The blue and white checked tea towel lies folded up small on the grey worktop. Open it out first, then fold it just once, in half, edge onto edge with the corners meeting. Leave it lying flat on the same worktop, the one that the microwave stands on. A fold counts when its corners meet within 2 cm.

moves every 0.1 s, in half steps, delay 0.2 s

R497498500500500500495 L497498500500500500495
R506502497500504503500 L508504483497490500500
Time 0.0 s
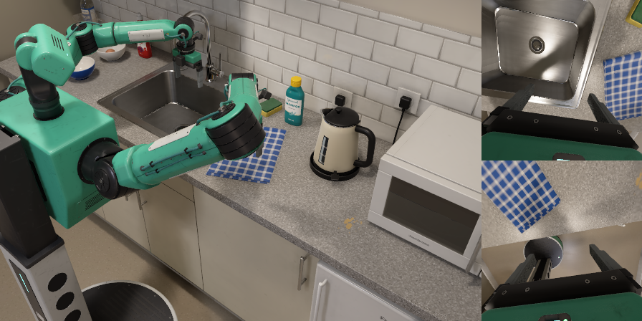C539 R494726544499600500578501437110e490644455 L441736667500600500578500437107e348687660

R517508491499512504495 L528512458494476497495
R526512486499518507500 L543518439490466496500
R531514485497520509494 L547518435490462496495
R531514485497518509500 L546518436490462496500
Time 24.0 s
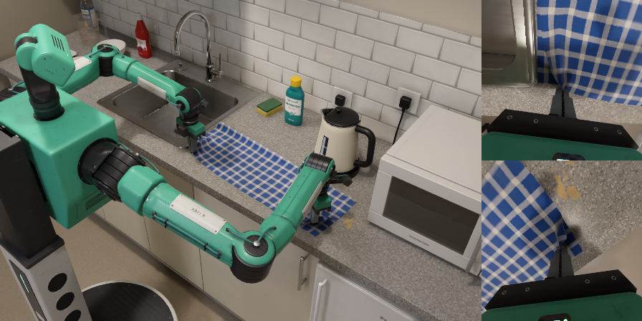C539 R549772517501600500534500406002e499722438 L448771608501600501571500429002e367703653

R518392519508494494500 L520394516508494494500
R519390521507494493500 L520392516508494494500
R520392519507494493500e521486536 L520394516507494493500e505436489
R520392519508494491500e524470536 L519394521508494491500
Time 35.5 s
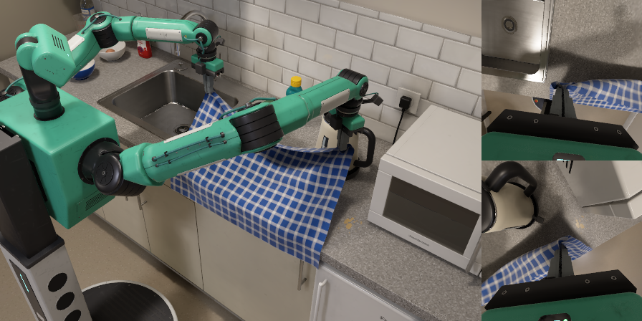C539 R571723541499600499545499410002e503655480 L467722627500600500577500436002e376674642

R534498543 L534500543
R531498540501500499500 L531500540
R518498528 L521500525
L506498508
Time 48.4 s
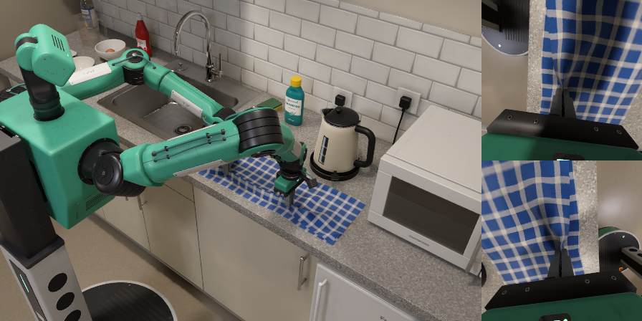C539 R529776532500600500437500423002e502655470 L479775574500600500563500577002e401694620

hold
hold
L497498500
hold
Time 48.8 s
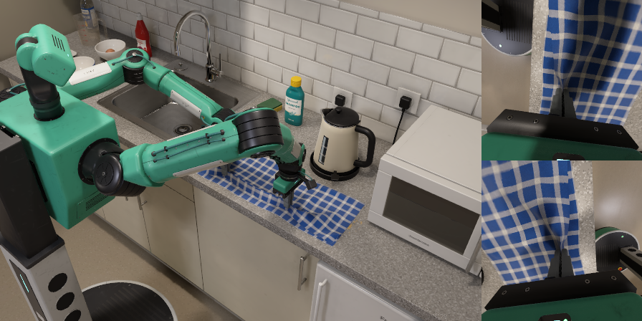C539 R529776531500600500437500423002e502655470 L478775574500600500563500577002e401694620

hold
R496500496489500509500 L494500497489500509500
R494500495477500519500 L494500495477500519500
R496504499471500525500 L496504499471500525500
R497508500472500524500 L497508500474500522500
R497512500484500515500 L499514501483500512500
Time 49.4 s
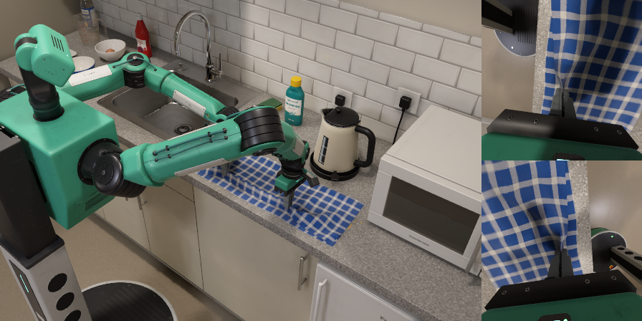C539 R529777531487598484438479425002e504658477 L478776574486598484562521576002e402700619

R499516501497500503500 L499516501496500504500
R499512501511500488500 L499512501511500491500
R500508500522500479500 L499508499523500481500
R499502501528500476500e489484459 L497504500529500475500
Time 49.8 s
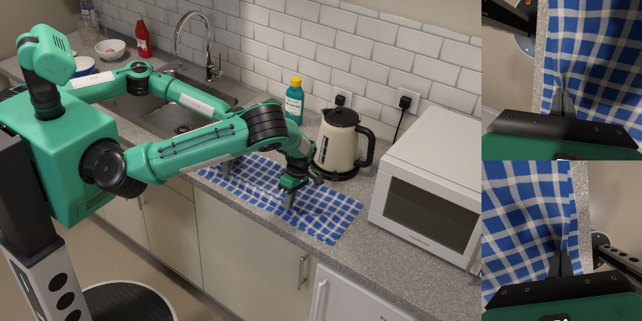C539 R529780531486597482438477425002e505660481 L479779574485597482562523575002e402704618

R497500500526500478511 L497502500526500475511
R494498497516500485500 L496500499516500485500
R491498495507500496510 L493500496507500496511
R491500492 L490498493
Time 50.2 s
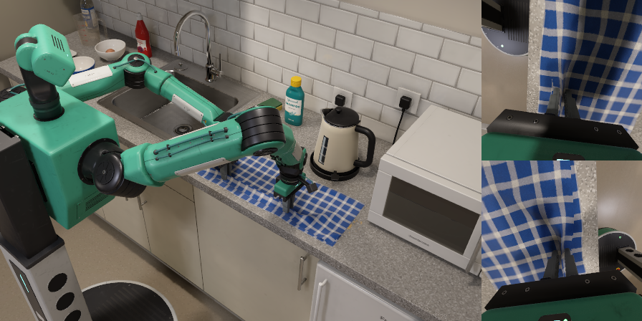C539 R529780531500600499437499423013e503657473 L478780574500600500563500577013e402697619

R491500492500500500508 L490498490500500500508
R490498490 L490498490
R490498490500500500508 L491498492500500500508
R491498492 L490498493
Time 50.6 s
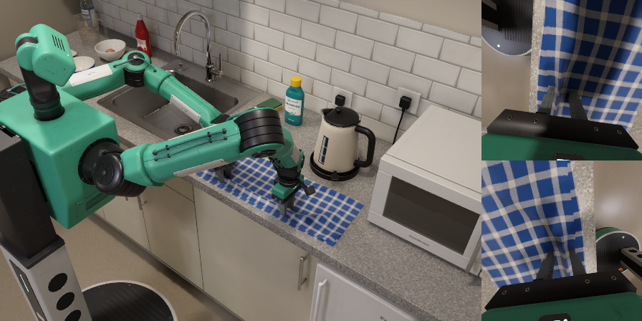C539 R528780530500600500437500423030e502656471 L477780572500600501563500577030e402696619

R493494493 L491496492e501492496
R493474496 L493476496
R494452497499498499500 L496452499500502500500
R497440497499488499500 L494440503499512499500
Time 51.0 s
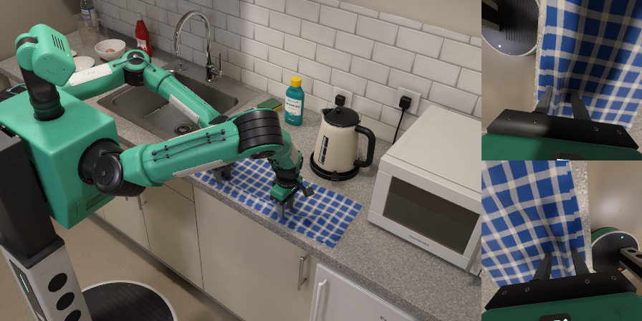C539 R527779528500600500437500423038e501655469 L476778571500600500563500577038e402694619

R500440494500476500500 L492442503499524499500
R505444489500470500500 L486446506500532500500
R511446483500466500500 L482446508501534501500
R515448478500466500500 L476448514500534500500
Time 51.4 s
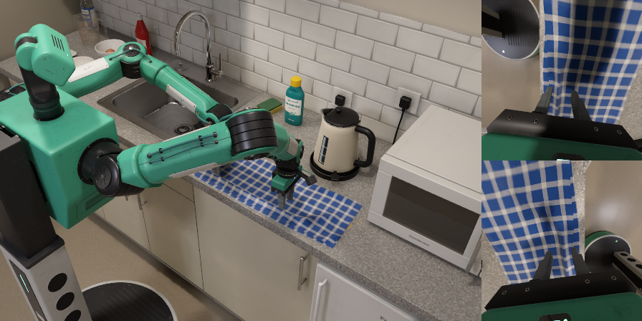C539 R527767527500600500449500414038e498652461 L474766572500600500574500567038e399687622

R518448475499466499500 L469450518499534501500
R522448471499466499500 L461450521499534501500
R524450465497466500500e487506464 L457450523500534500500
R530452459499466501500e487510464 L454452526500534500500
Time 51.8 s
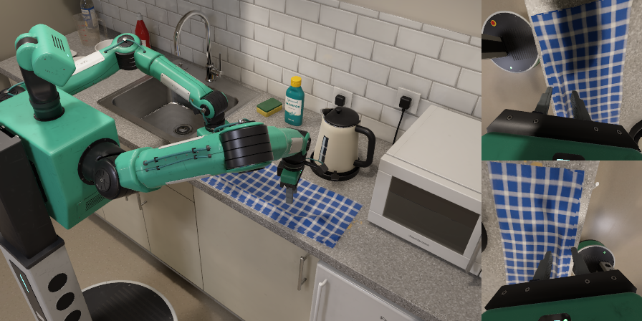C539 R533755521500600500475500403038e494653451 L467754576500600500590500543038e394682627

R531456458500468500500e490512466 L454458526500532500500
R519472474500480500500e495510482 L468474517500520500500
R504490490499492499500 L486488506500508500500
hold
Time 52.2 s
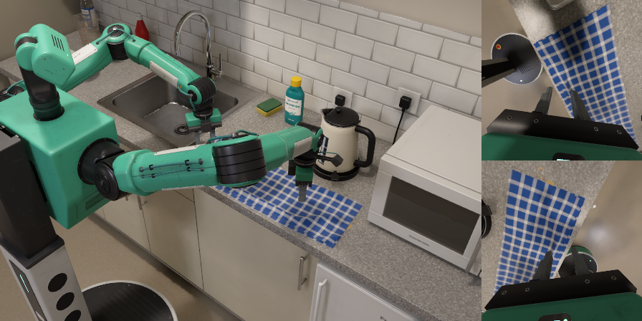C539 R538748515500600501493501400038e491654443 L460747579501600500597499526038e386677634

hold
R479504519500486500509 L518506487500514500509
R462508538500470500518 L537512472500530500518
R456516544500462500500 L544516465500538500500
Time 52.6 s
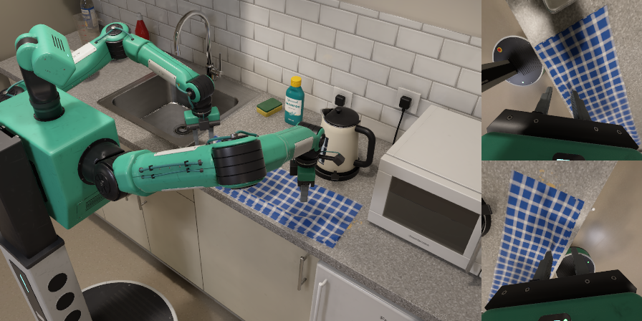C539 R537748516500600500498500400047e492654444 L462747579500600500598500521042e388678633

R459520541500462500509 L543520466500538500510
R460522537500462500500 L537524469500538500500
R463524534500462500509 L532526472501538499509
R466528528500464500500 L528528476500536497500
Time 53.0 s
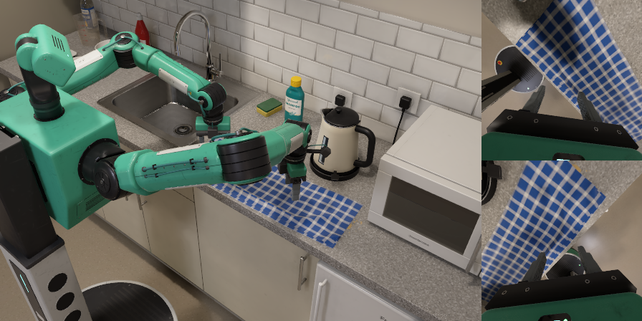C539 R527754526500600500529500404074e495655449 L473753571499600500599501490074e396684625

R471530525501464499510 L525530479499536499509
R474534522501462499500 L521534481500538500500
R478536518500462500509 L516536482501538499509
R482536513500464500500 L512538487500536497500
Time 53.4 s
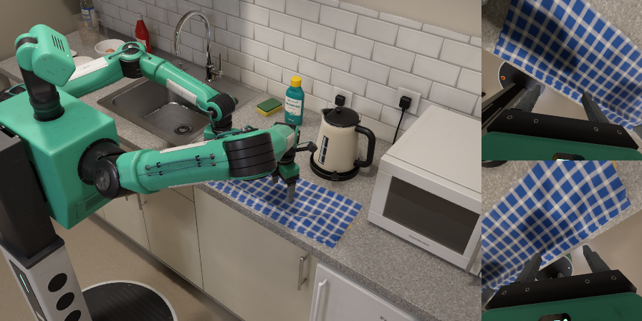C539 R522761531500600500555500416093e498657453 L478760567499600500593501463092e402690619

R485538510500464500507 L510538490499536499507
R489540506500466500500 L504540493500534500500
R493542502500472500500 L501542496500528500500
R494544500500484500500 L497544497500516500500
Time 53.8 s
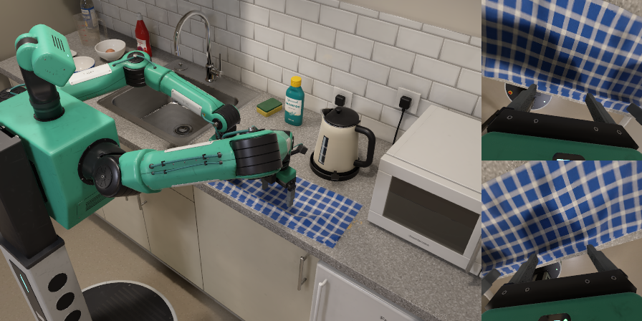C539 R520769533500600499572500431100e501661458 L481768565500600500582500442100e404696615

R494544497 L496542496
R496532496 L493532496
R494520495 L493520496
R493512493 L491514495
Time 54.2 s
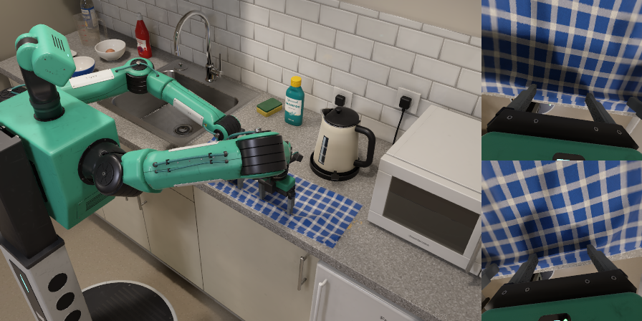C539 R519778532500600499577500436100e504664461 L480777565499600500577500436100e405701614

R490510493 L491512492
hold
R496496496 L496496499
R497472497 L497472500
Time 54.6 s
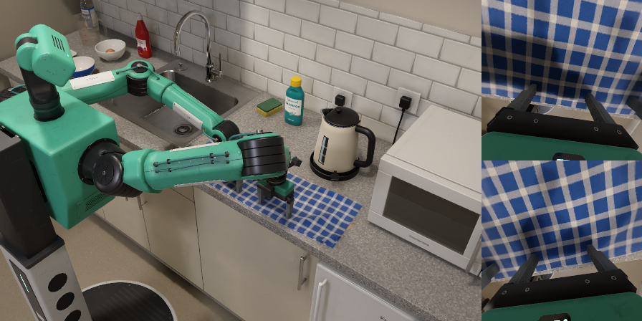C539 R518780531500600499577500436100e504665461 L479780563500600500577500437100e405702614

R500446497 L493446502
R511420485 L479422511
R527408468e471486440 L463410522
R542410452e470496433 L447412533
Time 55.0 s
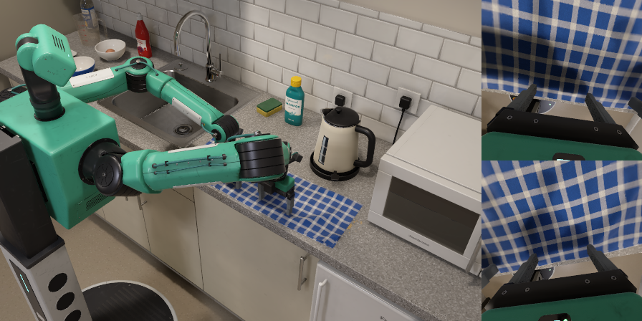C539 R520771530500600500577500436100e501663455 L478770564500600500577500437100e403697617

R555420442e471504434 L436422542
R562430434e474510443 L429430546500500500500
R564436431e477508454 L428436548e442454558
R566438430e479504464 L424440549
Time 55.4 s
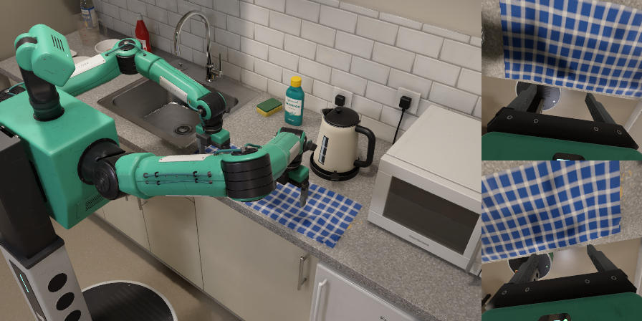C539 R531754519500600500577500436100e495664440 L466753572500600500577500437100e393685629

R561442431e486516468 L427444546
R538464456e495518482 L453466530
R514486483 L482488510
L497500500
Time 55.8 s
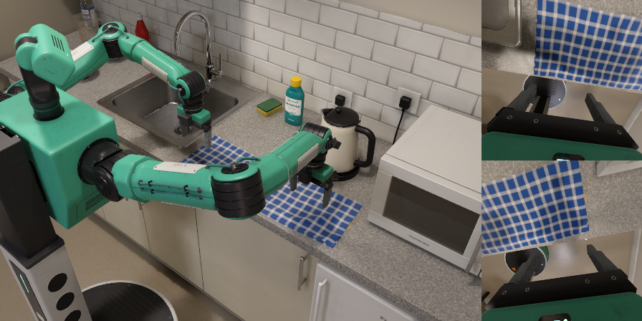C539 R543743507500600500577500437100e491667432 L452742581501600500577499437100e381678640

hold
hold
hold
hold
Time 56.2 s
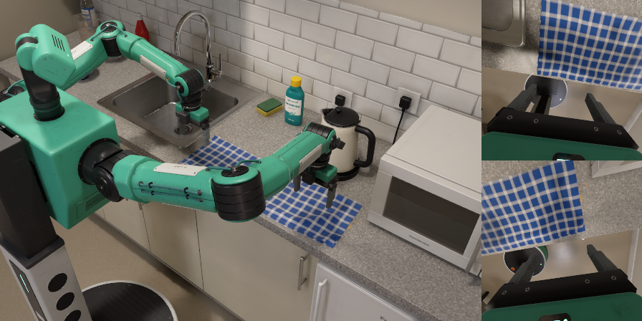C539 R544743507500600500577500436100e491666432 L452742581500600500577500437100e381678640

hold
hold
hold
hold
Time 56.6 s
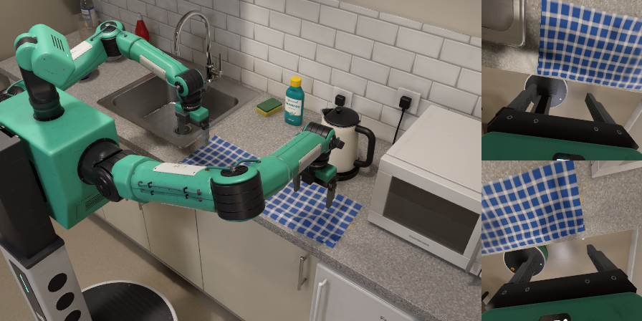C539 R544743507500600500577500436100e491666432 L452742581500600500577500437100e381678640

hold
hold
hold
hold
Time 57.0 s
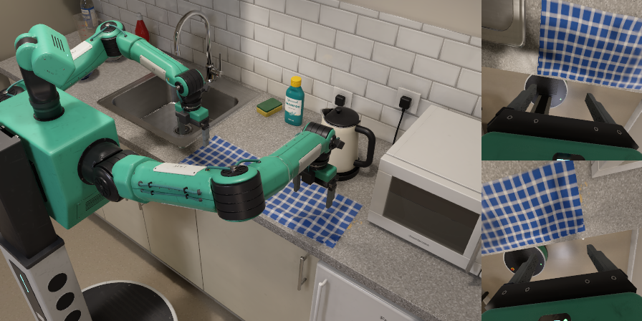C539 R544743507500600500577500436100e491666432 L452742581500600500577500437100e381678640

done
